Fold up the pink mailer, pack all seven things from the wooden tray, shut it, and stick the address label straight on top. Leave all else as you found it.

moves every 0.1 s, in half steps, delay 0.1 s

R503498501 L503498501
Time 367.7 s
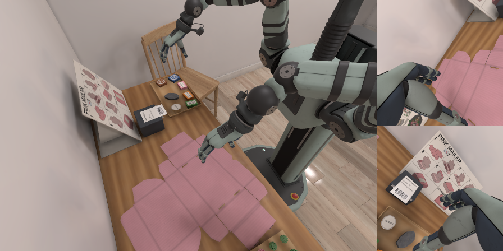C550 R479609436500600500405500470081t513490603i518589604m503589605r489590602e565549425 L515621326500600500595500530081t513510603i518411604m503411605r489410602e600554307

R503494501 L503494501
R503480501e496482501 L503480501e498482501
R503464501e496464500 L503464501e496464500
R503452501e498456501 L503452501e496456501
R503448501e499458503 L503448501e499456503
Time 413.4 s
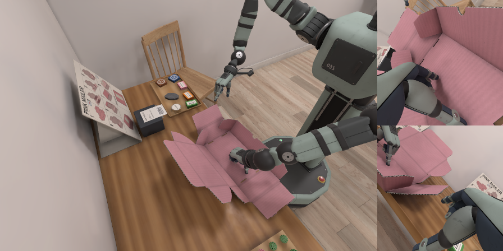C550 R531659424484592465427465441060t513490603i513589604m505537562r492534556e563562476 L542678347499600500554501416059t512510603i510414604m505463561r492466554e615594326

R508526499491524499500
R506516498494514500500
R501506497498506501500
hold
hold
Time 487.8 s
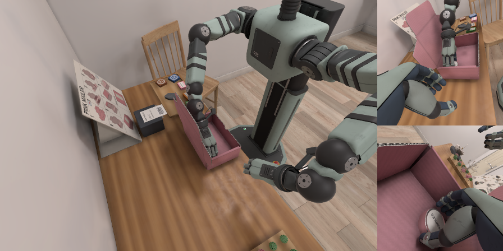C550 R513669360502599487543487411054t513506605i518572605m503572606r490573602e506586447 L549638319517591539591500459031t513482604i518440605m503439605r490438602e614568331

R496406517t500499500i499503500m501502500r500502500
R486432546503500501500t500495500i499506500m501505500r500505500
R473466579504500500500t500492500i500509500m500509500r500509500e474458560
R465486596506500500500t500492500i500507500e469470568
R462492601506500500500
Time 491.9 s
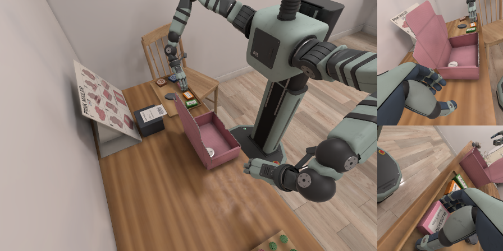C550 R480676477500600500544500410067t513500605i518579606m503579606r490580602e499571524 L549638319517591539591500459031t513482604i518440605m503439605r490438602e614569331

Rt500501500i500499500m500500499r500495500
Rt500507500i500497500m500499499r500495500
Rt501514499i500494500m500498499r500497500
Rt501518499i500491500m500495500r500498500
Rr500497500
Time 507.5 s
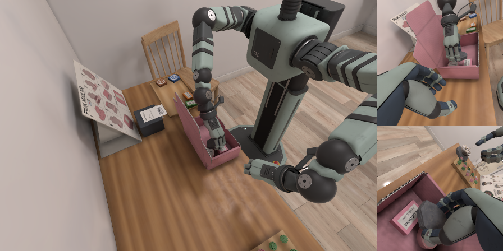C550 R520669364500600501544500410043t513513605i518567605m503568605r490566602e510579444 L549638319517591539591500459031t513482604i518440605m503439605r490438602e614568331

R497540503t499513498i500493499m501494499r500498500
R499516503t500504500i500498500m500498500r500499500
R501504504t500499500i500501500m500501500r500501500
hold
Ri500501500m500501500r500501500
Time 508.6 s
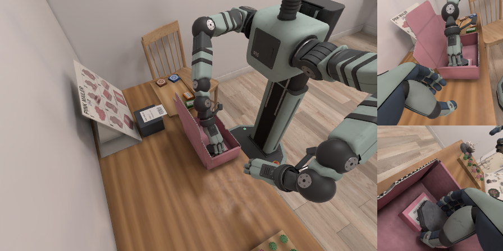C550 R520672364500600500544500410055t512506605i518573605m503574605r490573602e510583443 L549638319517591539591500459031t513482604i518440605m503439605r490438602e614568331

hold
hold
R501460502e497484508
R500424504t500498500i500502500m500502500r500502500e497456519
R492412524t500495500i500506500m500505500r500506500
R483420550t500494500i500507500m500506500r500506500
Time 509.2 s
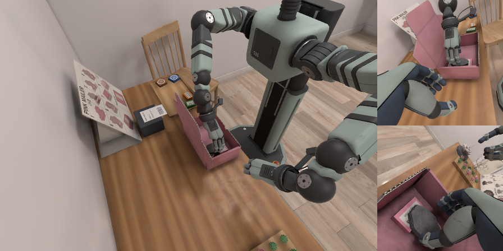C550 R519660365500600500544500410059t512504605i518575605m503575605r490575602e509574448 L549638319517591539591500459031t513482604i518440605m503439605r490438602e614568331

R470448576500496500500
R460480595r500502500
R457496603500496500500
R460498600499494498500
R455496599502494499500
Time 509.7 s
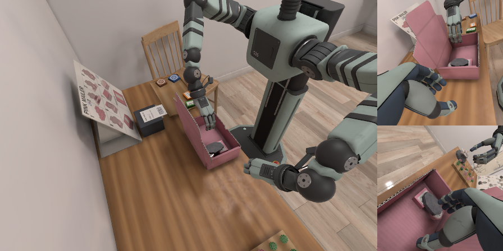C550 R509653389500600499547499412068t512499605i518580605m503579605r490580602e502563468 L549638319517591539591500459031t513482604i518440605m503439605r490438602e614568331

R450494602502496499500
R448492602500496500500e482490580
R452492601500494500500e488494578
R452498603
R448502602502496499500
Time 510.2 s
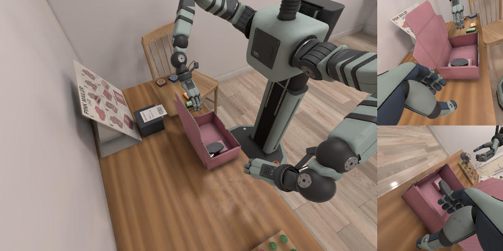C550 R495652417500600499550499414068t512499605i518580605m503579605r490580602e498560490 L549638319517591539591500459031t513482604i518440605m503439605r490438602e614569331

R446504597502494499500
R442508592500494500500
R438510589500496500500
R438510589502496499500
R439508591503496501500
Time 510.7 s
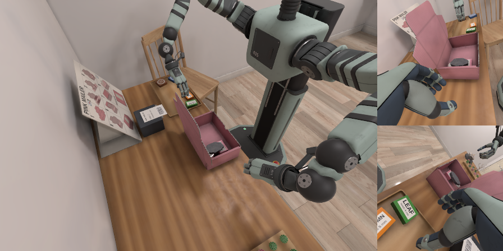C550 R478655444501600500555500416068t512499605i518580605m503579605r490580602e498561504 L549638319517591539591500459031t513482604i518440605m503439605r490438602e614569331

R439504591501494502500
R439504595500494500500
R441506594500496500500
R442508592500496500500
R440508588500494500500
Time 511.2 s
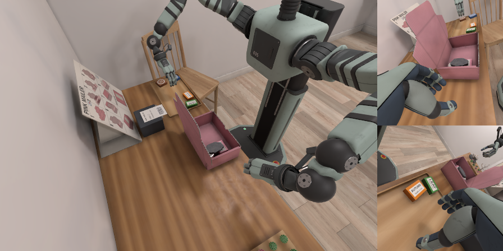C550 R463656466500600499558499419068t512499605i518580605m503579605r490580602e497566512 L549638319517591539591500459031t513482604i518440605m503439605r490438602e614569331

R439508586
R441508584503496501500
R456508567501496502500
R470504549500498500500
R486500525500498500500
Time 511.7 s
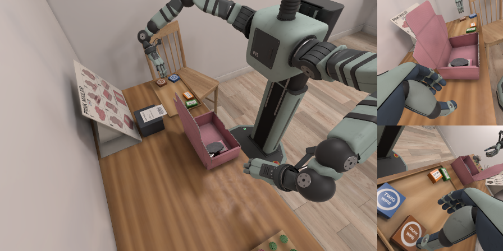C550 R449658486501600500561499421068t512499605i518580605m503579605r490580602e494576515 L549638319517591539591500459031t513482604i518440605m503439605r490438602e614569331

hold
hold
hold
hold
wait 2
R502500499
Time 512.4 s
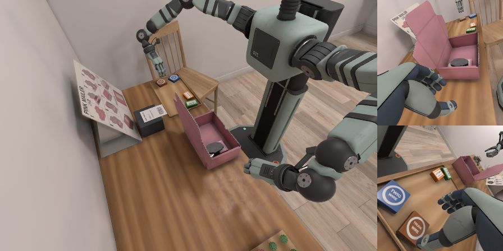C550 R449658487500600500562500421068t512499605i518580605m503579605r490580602e494576515 L549638319517591539591500459031t513482604i518440605m503439605r490438602e614569331

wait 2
R503498501
hold
R503514501
R501544504
R500558504
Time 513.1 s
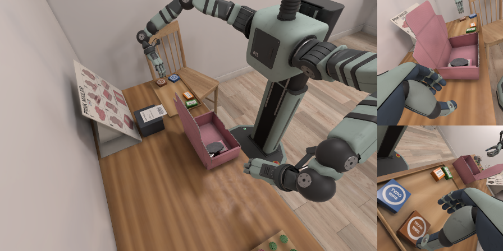C550 R449663487501600500562500421068t512499605i518580605m503579605r490580602e493579514 L549638319517591539591500459031t513482604i518440605m503439605r490438602e614569331

R499550503
R500542500
R500536500
R503526497
R507512491
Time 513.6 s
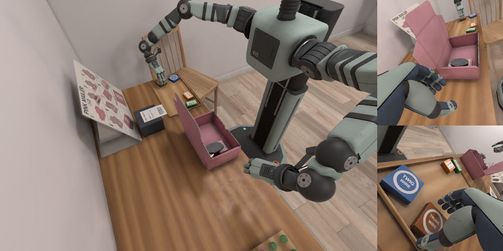C550 R448674487500600500562500421068t512499605i518580605m503579605r490580602e491588513 L549638319517591539591500459031t513482604i518440605m503439605r490438602e614569331

R511502489
R513498490
R512502491
R508508493
R505510496
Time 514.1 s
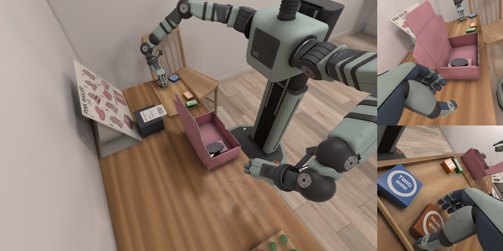C550 R450675484500600500562500421068t512499605i518580605m503579605r490580602e491587512 L549638319517591539591500459031t513482604i518440605m503439605r490438602e614569331

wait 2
R503498501t500501500i500498500m500498500r500498500
Rt500504500i500494500m500495500r500495500
Rt500508500i500491500m500492500r500491500
Rt500510500i500490500m500490500r500490500
Rt500510500i500495500m500495500r500495500
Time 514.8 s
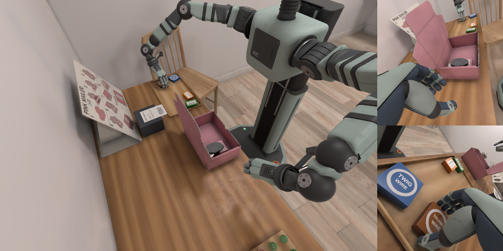C550 R450676483500600500562500421056t512504605i518573605m503573605r490573602e491587512 L549638319517591539591500459031t513482604i518440605m503439605r490438602e614569331

Rt500499500i500499500m500495500r500496500
Rt500505500i500497500m500499500r500496500
Rt501512499i499493499m500498499
Rt501519498i499490499m500497499r500498500
Rr500498500
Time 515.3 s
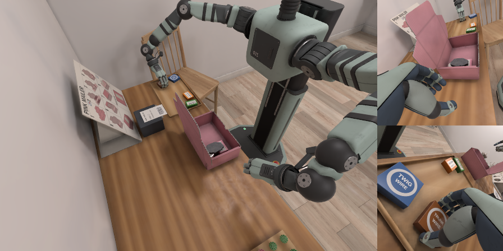C550 R450676483500600500562500421050t513507605i517569605m503569605r489568602e491587512 L549638319517591539591500459031t513482604i518440605m503439605r490438602e614569331

Rt500518498i500489499m500494499
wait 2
R503466497
R508434488
R527430464500502500500
R547446439500506500500e516436498
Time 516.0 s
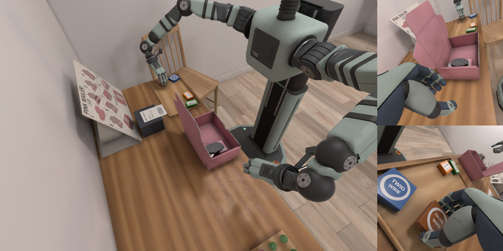C550 R451668481500600500562500421049t513508605i518569605m503569605r489568602e493578512 L549638319517591539591500459031t513482604i518440605m503439605r490438602e614569331

R556464424500506500500e515448494
R560476418500504500500e512460487
R560482418500506500500e509470484
R562482417500506500500e508474482
R563482419500506500500t499518498
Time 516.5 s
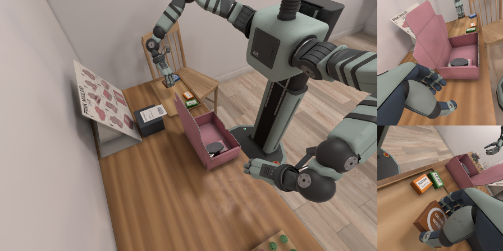C550 R466660460500600500557500418049t513508605i518569605m503569605r489568602e497566509 L549638319517591539591500459031t513482604i518440605m503439605r490438602e614569331

R563484419499506498500
R566486418499506498500
R568488415498506501500
R561488416498506501500
R556486413500506500500
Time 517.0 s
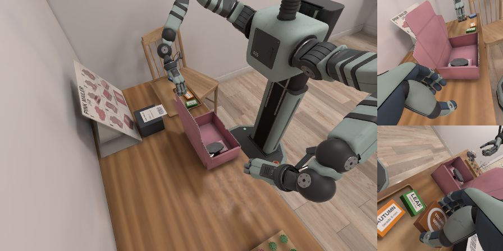C550 R484656436500600500552500415049t512508605i518569605m503569605r489569602e498561500 L549638319517591539591500459031t513482604i518440605m503439605r490438602e614569331

R553486410500506500500
R552488409497506499500e499506442
R545492407497506499500e498512436
R537496404e501514426
R531498404500504500500e506518422
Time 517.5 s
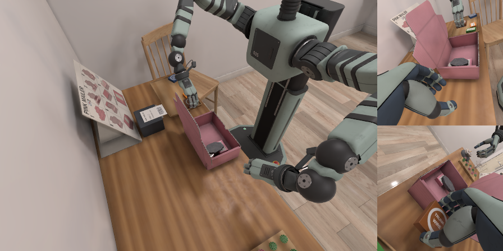C550 R498654408501600500548500412049t512508605i518569605m503569605r489569602e498562483 L549638319517591539591500459031t513482604i518440605m503439605r490438602e614568331

R526498402500506500500e510522421
R523500401498506501500
R526508402498504501500
R520540430498504501500
R511570461
